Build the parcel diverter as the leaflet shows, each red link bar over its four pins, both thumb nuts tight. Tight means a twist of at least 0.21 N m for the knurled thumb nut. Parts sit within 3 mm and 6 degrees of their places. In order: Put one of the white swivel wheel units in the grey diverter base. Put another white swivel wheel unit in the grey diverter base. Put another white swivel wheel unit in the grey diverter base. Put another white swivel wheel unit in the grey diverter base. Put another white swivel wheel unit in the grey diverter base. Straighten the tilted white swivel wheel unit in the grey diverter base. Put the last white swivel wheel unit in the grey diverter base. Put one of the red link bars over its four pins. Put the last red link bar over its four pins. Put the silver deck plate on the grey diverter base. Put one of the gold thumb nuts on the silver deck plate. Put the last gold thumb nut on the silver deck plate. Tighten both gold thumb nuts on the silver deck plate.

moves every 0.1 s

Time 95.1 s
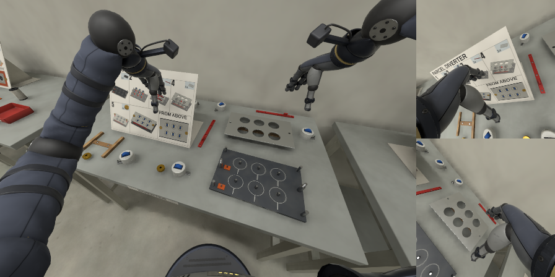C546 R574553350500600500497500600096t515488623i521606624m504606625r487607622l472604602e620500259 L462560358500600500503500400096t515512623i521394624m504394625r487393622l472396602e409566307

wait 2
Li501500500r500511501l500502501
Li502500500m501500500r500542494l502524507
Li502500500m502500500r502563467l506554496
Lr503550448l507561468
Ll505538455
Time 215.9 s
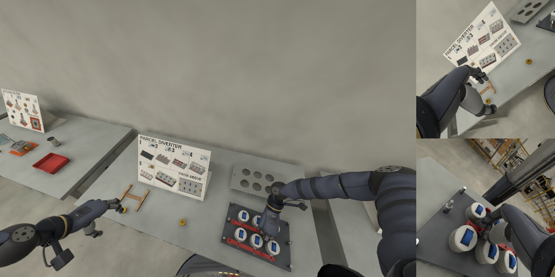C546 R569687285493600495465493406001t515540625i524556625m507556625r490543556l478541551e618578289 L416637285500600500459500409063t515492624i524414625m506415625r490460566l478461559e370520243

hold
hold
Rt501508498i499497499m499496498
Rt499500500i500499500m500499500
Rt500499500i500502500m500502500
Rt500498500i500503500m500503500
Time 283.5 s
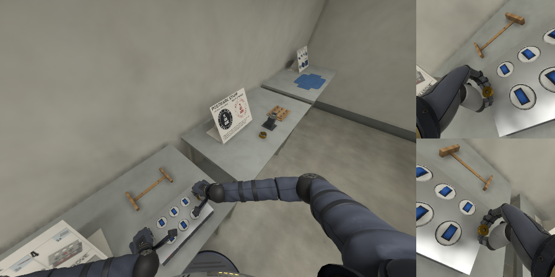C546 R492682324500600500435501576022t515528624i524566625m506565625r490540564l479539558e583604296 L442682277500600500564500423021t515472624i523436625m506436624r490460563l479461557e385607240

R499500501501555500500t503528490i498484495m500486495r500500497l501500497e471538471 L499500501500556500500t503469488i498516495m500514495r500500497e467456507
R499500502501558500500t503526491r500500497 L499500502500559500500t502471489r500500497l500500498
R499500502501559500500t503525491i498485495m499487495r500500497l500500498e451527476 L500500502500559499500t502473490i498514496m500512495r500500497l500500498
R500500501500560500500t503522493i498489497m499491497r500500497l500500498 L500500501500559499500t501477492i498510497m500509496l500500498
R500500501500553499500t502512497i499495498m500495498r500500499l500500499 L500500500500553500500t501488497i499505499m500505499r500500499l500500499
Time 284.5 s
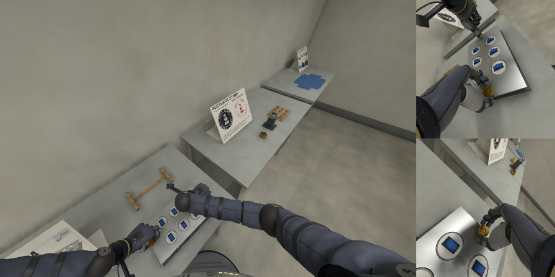C546 R493682324500600500557500582027t514525624i524567625m506567625r491540561l479539555e558621282 L443682277500600500443500418026t515475624i524433625m506434625r490460561l478460554e370581243

R500500500500444500500t501496500m500503500r500500502l500500502e551481521 L502499501500445500500t500504500i499494500r500500502l501501502
R500500500500442500500t501498500i500502500m500502500l500499502 L501500500500442500500t500502500i499497500l501501503
R500500500499441500500t501506500i500496500m500496500r499500504l500500504e545467525 L500500500500441500500t500494500i500504500m500504500r500499504l500500504
R500500499499440501500 L500500499500441501500t500494500i500504500m500504500
R500499499499447501500i500495500e523460529 L500500499500448501500i500504500m500504500r500500503e533541498
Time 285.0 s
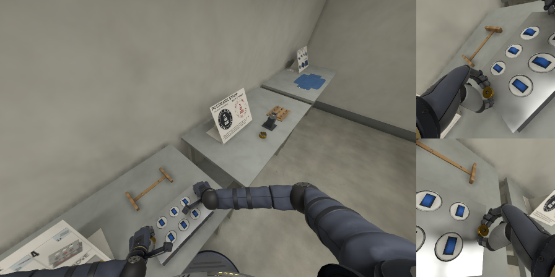C546 R492682324501600500446501584027t515525625i524568625m506568625r490540565l479539559e581607295 L442682277501600500554500416029t514476624i524432625m506432625r490460565l479461559e382604240

R500498499500460501500t500503499i499499500m499500500 L501500499500460501500t501499500m500501500
Rt501515496i499494498m500494498r500501498l500500498 L500500501499482501500t501492498i499503499m500502499r500500499l500500499
R499499501499507501500t502527490i498487496m500488495r500500497 L500501501499508501500t502480494i499508498m500508497r500500497l500500497
R499499500499530501500t503532487i498484495m500486494l501500497e496526480 L500501500500531500500t504468488i498515496m499514495
R499499500500547500500r500500497l501501497 L499500501501547500500t504467486i498515495m499514494r500500497l501500497
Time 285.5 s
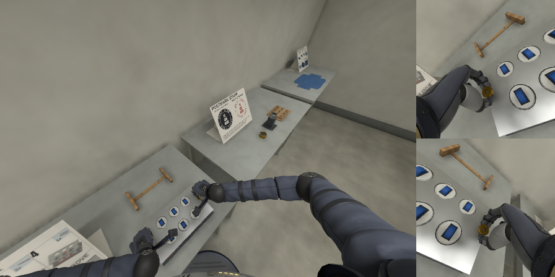C546 R492682324500600499435501576021t515529624i524566625m506565624r490540563l479539558e583604297 L442682277500600500565500424022t515472624i523435625m506435624r490460564l479461557e385607240

R498499501501556500500i497484495m499486495r500500497e471538472 L499500501500556500500t503468487i498515495m500515494r500500497
R499499501501559500500t503528489i497485495r500500497l501501498 L499500502500559500500r500500497l501499498
R499499502501559500500t503525491i498486496m499488496r500501497l500500498e452528477 L499499502500560500500t502470488i499514495m500513495r500500497l500500498
R500499502500559500500t502522493i499489497m500491497l500500498 L500499501500560499500t501473490i499511496m499511496r500500497l500500498
R500499501500552499500t501512497i499495499m500495498r500500499l500500499 L500500501500553499500t500486496i499506498m500505498r500500499l500500499e487467509
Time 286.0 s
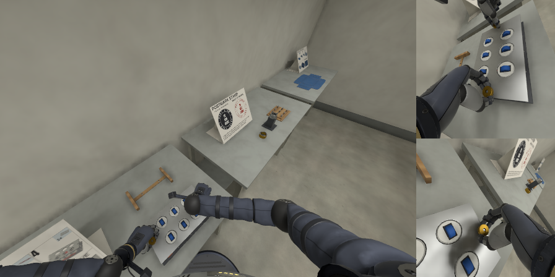C545 R493682324499600500537501593021t515529624i524565625m505564625r490541559l479540554e562621283 L443682277499600500462500407021t516471624i524436624m506436624r491460559l479460554e371584243

R500500501500540499500t500501500i499501500m501500500r500499502l500500501e459504490 L500499501500541500500t501500500i499500500m501500500r500500502l500500501
Rt500499500i499502500m500502500 L501499501500519500500t500502500i499499500m501499500r500500502
R501499500501493499500t501499500i500503500m500503500e507497507 L501500501500493499500t499502500i499498500m500498500
R501499500501469499500t501498499i500504500m500504500 L501500500500470499500t499503500i500497500m500496500
R501500501500453500500t501496499i500504500m500504500r500500501l501500501e545488518 L501500500500453500500t499504500i500495500m500495500r500500502l500500502
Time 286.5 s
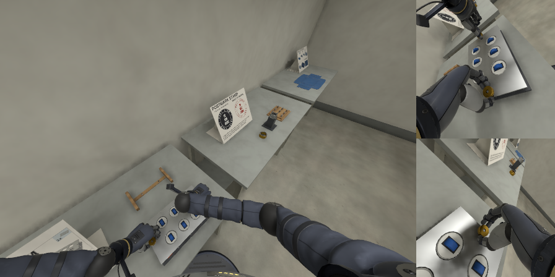C546 R493682324500600501549499587028t515525624i524569625m506568625r490540561l478540555e558621283 L443682277500600500450500413028t516475624i523432625m506433624r491460561l479460555e370582243

R500500500499444500500t500496500m500503500r500500502l501499502 L501499500500445500500t499504500i500495501
R500500499499441500500t500496500m500502500l501499503e550474522 L501499500500442500500t499502500i500498501m500498501r500500502l500500503e522541497
R500501499499441500500t500504500i500496500m500496500r500501504l500499504 L500500500500442501500t499494500i500504500m500503501r499500504l500501503
R500500499499441501500t500505500e535462528 L500500500500442501500t500494500
R500499499499447501500i500496500 L500501499500448501500t500495500i500506500m500505500
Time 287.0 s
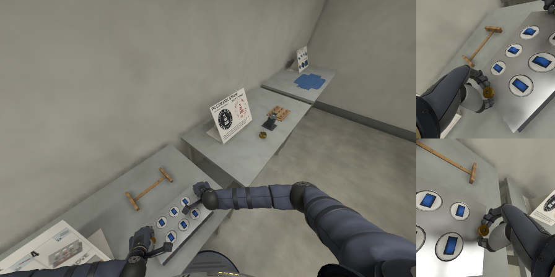C546 R492682324501600500446500584028t516525624i523568625m506568625r490540565l479539559e581606296 L442682277501600500553500415029t514476624i523432625m506432625r490460565l478461559e382603240

R500498500500459501500t499503500i500496500m500497500r500500501 L501500499500460501500i500501500m500501500
R499499500500481501500t500504499i500498499 Lt502486497i500504499m500505498r500499498l501499499
R500500500499507501500t501517495i499492497m500493497r500500498l500501498e500505496 L500501501499508500500t503475492i499510497m499510496r500500497l501499497e496495505
R499500499499530501500t503529489i498487495m500488494r500500497l501500497 L499501501500531500500t503475491i499512496m499511495
R499499500500547500500t504531487i498485495m500486493r500500497l501501497e485537472 L499500501500547500500t503474490i498512496m500511495r500500497l501500497
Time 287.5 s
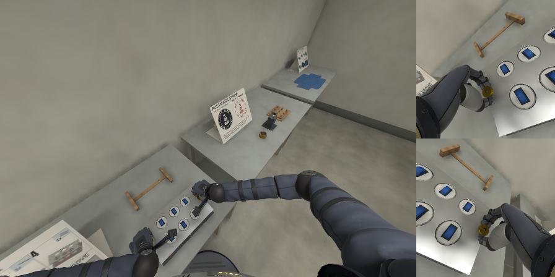C546 R492682324500600500435500576021t515528623i524566624m506565624r490540564l479539558e583603297 L442682277500600500565500424022t515472624i524435625m506435624r490460563l479460557e385607239

R499499500501556500500t504531488i498484495m500485494r500500497l501501497 L499500502500556500500t503473490r500500497
R499499501501559500500m499485494r500500497e460534474 L500500502500559500500t502474491l500500498
R499499501500559500500t504530488r500500497l500500498 L500500501500560500500t502475491i499510497m499509497r500500497l500500498
R499499501500558500500t504527490i497486496m499487495r500500497l500500498e446521479 L500500501500560499500t502477492i499509497m499508497l500500498e480459508
R500499501501552499500t502514496i499493498m500494498r500500499l500500499 L500500501500553499500t501488497i499505499m500504499r500500499l500500499
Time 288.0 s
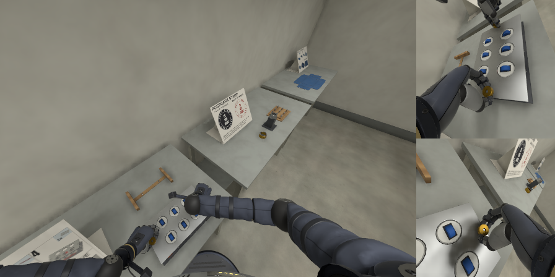C545 R493682324499600500537501593020t515529624i524565625m505564624r490540560l479540554e562620284 L443682277499600500463500407021t515472624i524435625m505436624r490460559l479460554e371584243

R500500501500540499500t500501500i501500500m501500500r500500502l500500501 L500499501500541499500t501500500i499500500m501500500r500500502l500500501
R500500500500526499500t500499500i500502500m501502500r500500502 L501499501500526499500t500502500i500499500m501499500r500500502
Rt500498500i500503500m501503500 L501500501500512500500t499502500i500498500m500497500
Rt501497500i500504500m500504500 Lt499503500i500497500m500496500
R501499500500500500500t501495500i500505500m500505500r500500501l501500501 Lt499503500i500496500m500496500
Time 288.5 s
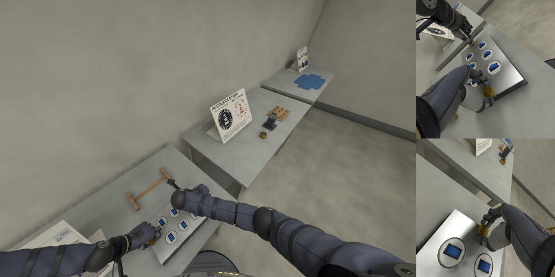C546 R493682324500600500571500570026t514526624i525568625m506567625r490540561l479540555e550622279 L443682277499600500428500431027t516475624i524433625m506433624r490460561l478460555e369578246

Ri499503500r500500502l500500502 Li500499500m500498500
Rt500498500 Lt500502500i500499500r500500501l501500501
R499500501500493500500r500500502l500500502 L500500500500493500500i500499500m500499500r500500502l501501502
R499500501500481500500r500500502e518497509 L500500499500481500500m500498501l500501504
R500500501500467500500m500500501 L501500499500467500500i500499500r500500502
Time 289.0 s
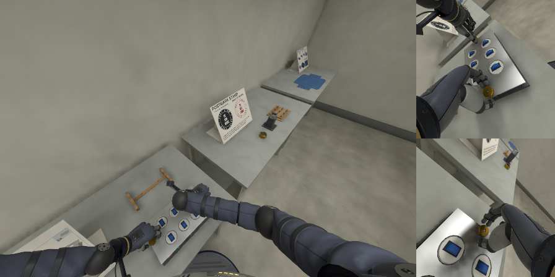C546 R493682324500600500561500579035t515522624i524571625m506572625r491540564l479540558e554622281 L443682277500600500438500422034t515478624i524429625m506430625r490461563l479461557e370580244

R501500500500453500500r500500502l500500501 L501499500500453500500i500499500r500500502l500500502e510525494
R501500500500445501500e552482520 L501499500501445500500r500500502l501500501
R501500499499442501500l500499501 L501499500501442500500
R500500499499441500500t500504501i500497501m500494500e544468525 L500500500500441501500t500495500i500504500m500505500r500499502
R499500499500441500500 L499501499499441501500r500499501
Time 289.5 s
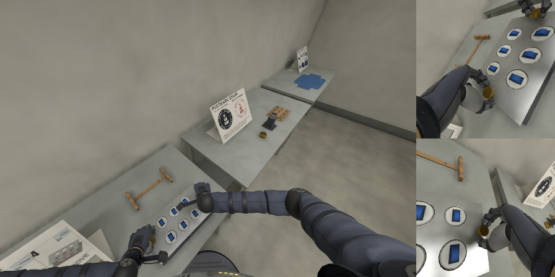C546 R492682324501600500466500594033t515522624i524571625m506570626r491540566l478539559e578611292 L442682277501600500534500406033t515477624i524429625m506430625r490460565l479461559e378599241

R500499500500448501500t500504500i500496500m500494499e522461528 L500501499500448501500m500505500e532540497
R500499500499460501500i500498500m500499500 L500500499500460501500t500501500i500504500m500503500
Rt501514496i499493498m500493497r500500499l501500499 Lt501495499i500501500m500502499
R500499501499508501500t502525492i498488497m499488495r500500497l501500497 L500500500499508501500t502481495i499507498m500508497r500500498l500499498
R499499500500531501500t502525491i499488496m499488495e497528479 L500500500500531501500t503475492i499509497m500511495r500500497l500500497
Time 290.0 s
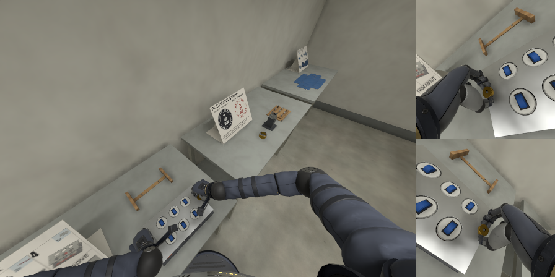C546 R492682324500600500424500566022t515528624i523565625m506565625r491540565l479539558e583600299 L442682276500600500575500434024t515473624i523434625m506435625r490460565l479461559e387610239

R499499500500547500500t503523492i499490497r500500497l501500497 L499500501500547500500t502477492i499509497l501500497
R499499501500556500500t503523492i499489497r499500497l500500498e471539471 L499500501500556500500t501475491i499510497m499512495r500500497l501500497
R499500501501559500500t503525491i498488496m500488495l500500498 L500500502500559499500t502472489i498512496m499514494r500500497
R499500501501559500500r500500497l500500498e451528477 L500500502500560499500t502470488i498513496l500500498e475454507
R499499501501559500500t503522493i498490497m500490496l500501498 L500500501500559499500t501472489i498512496r500500497l500500498
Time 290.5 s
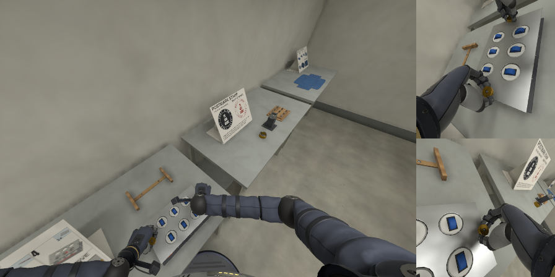C545 R493682324499600500515500599021t514529624i524565625m506564625r490540560l479539554e568619286 L443682277499600500484500401021t516471624i524435624m505436624r491460561l479461554e373588243

R500499501500552499500t502511497i499495499m500495498r500500499l500500499 L501500501500552500500t500485496i499506499m500507498r500500499l500500499
R500499501500541499500t501500500i501500500m499500500r500500502l500500501e459504491 L501499501500541500500t500501500i500501500m500500501r500500501l500500501
R500499501500519499500t500499500i500502500m500501500 L501499501500520499500t500502500i500499500m500498500
R500500501500493499500t500498500i500503500m500503500e506496507 L500500500500493499500t500502500i500497500m500497500
R500500501501470500500t501497500i500504500m500504500 L500500500500470500500t499502500i500496500m500496500
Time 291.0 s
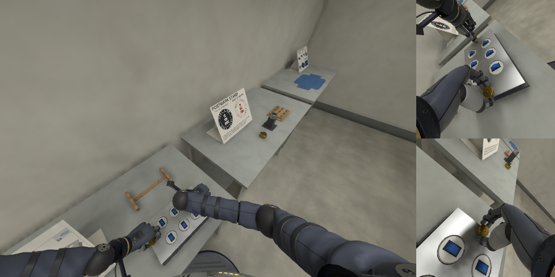C546 R493682324500600500565500576025t513526624i524566625m506566625r490540561l479540554e554621282 L443682277500600500434500425025t517474624i524434625m505435625r491460561l479461555e370580244

R500499500500453500500t501496500i500504500m500505500r500500501l500500502e544488517 L501500500500453500500t500502500i500497500m500497500e510525494
R501500499500444500500t501496500r500500502 L501500500500444500500
R501500500500441500500t501498500e550474523 L501500501501442500500t500502500m500498500r500500501l500500501
R500500499499441500500t501505500i499496500m501496500r500500504l500500504 L501500500500442500500t499496501i500503501m501504501r499500505l500500505
R500500500499441500500t500505500e535462528 L500500499500441501500t499495500e533546497
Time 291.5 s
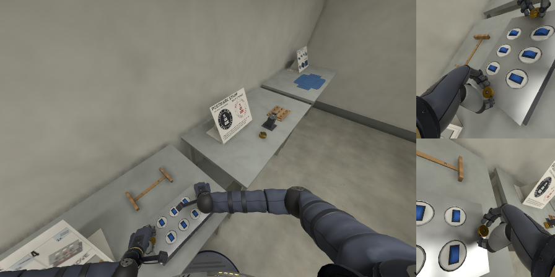C546 R492682324501600500466500594032t515523624i524570625m506570625r490540564l478539557e577610293 L442682277501600500533500406031t516476624i524431625m506431625r490460563l479461556e378599240

R500500499499448501500t500505500i500496500m500496500 L500500499500448501500t499495500i500504500
R500498500499460501500t500499500i500499500m500499500 L500500500500460501500t500496499i500501499m500501499
R500499501500481501500t500509498i500497499m500497499r500501499l501500499 L500500500t502487496i499504498m500505497r500499498l500500498
R500499501500507501500t502522493i499491497m500491496r500500497l501500497e501505496 L500500500499507501500t503479494i499508498m499509496r500500497l501500497
R499500500499530501500t503533487i498485495m499485494 L499500501500531501500t503482495m499508497
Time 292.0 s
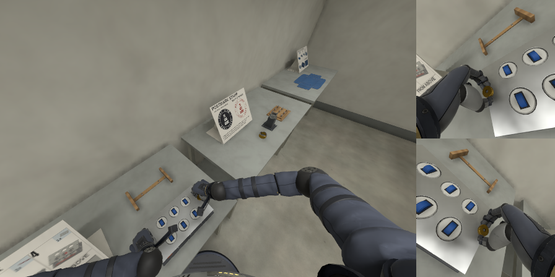C546 R492682324500600500424500566023t515528624i524566625m506566624r491540565l479540559e583599300 L442682276500600500575500434023t515472624i524434625m506435625r490460564l479461558e387610239

R499500500500547500500i498485495m499486494r500500497l500500497e485537473 L499499502500548500500t503478493i498510497m500510496r500500497l501499497e470465508
R499499501501556500500t504531487i497484495m499485494r500500497 L500499501500556500500t503475491i498510497m500510496r500500497
R499499502501559500500t504530488l500500498e460534474 L500500501500558499500t502474490i498511496l500500498
R499499502500559500500t505529488i498485495m500486494r500500497l501501498 L501500501500559499500t502473490i499513496m500512495r500499497l500500498
R500500501500559500500t504526490i498487496m500488495l501501498e446521479 L501500501500560500500t502474491l500500498
